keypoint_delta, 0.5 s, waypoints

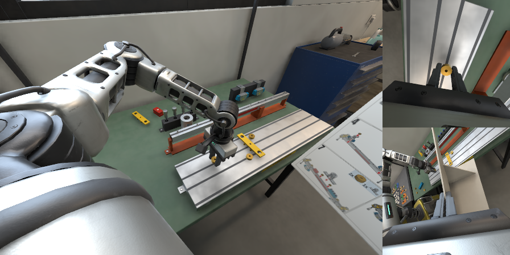R 490 124 101, -56 71 42, 83 49 28, 3. L 86 451 313, -3 100 2, -48 -3 88, 24. Base. Head 43 43. Camera 508, 0 68 73, 100 0 0

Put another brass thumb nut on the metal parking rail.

R500499500503502501495498498 L596509504513501479490500522 B500500500
